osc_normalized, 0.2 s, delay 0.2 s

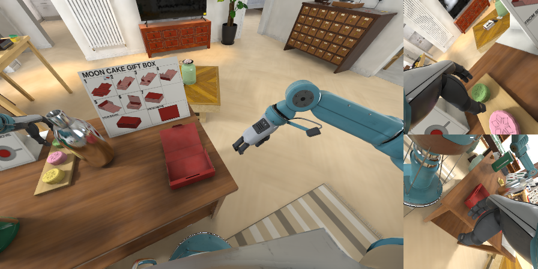R 411 -229 882, 15 -12 -98, -16 98 -14, 52, tips 16 14 124, 21 80 125, 4 81 125. L 632 555 844, 0 -2 -100, -99 -13 1, 72, tips 15 -3 125, 21 -91 126, 4 -91 125. Base. Camera 172 -13 1287, 63 -11 -77, -17 -99 0

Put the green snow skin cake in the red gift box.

[0.000, 0.000, 0.000, 0.000, 0.000, 0.000, -0.09, 0.000, 0.000, 0.000, 0.000, 0.000, 0.000, 0.000, 0.000, 0.000, 0.000, 0.000, 0.000, 0.000, 0.000, 0.000, -0.51, 0.000, 0.000, 0.000, 0.000, 0.000, 0.000, 0.000, 0.000, 0.000, 0.000, 0.000, 0.000]
